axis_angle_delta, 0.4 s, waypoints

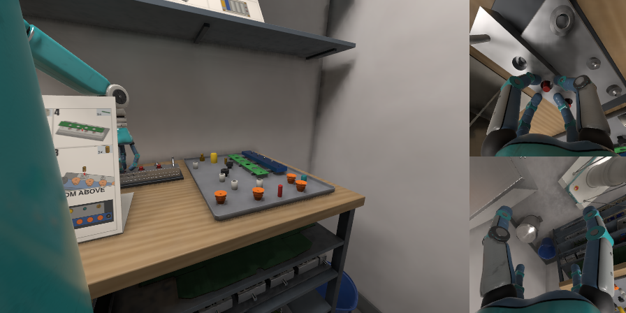R 448 -181 1047, 0 0 -100, 0 100 0, 126, tips 0 -73 123, 72 0 123, 0 72 123, -72 0 123. L 208 711 937, -2 -5 -100, 29 96 -5, 31, tips 0 22 123, 22 0 123, 0 -22 123, -23 0 123. Base. Head 50 15. Camera 136 71 1118, 62 74 -26, 77 -64 0

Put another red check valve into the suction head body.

right position: 0.0 0.0 0.1; thumb: 0.0 0.0 0.0; index: 0.0 0.0 0.0; middle: 0.0 0.0 0.0
left position: 0.2 -0.1 2.8; rotation: 0.70 0.72 0.01 0.5; gripper: 3.1; thumb: 0.0 0.0 0.0; index: 0.0 0.0 0.0; middle: 0.0 0.0 0.0; ring: -0.1 0.0 0.0
base: -0.1 0.0 0.0
head: -0.2 0.0
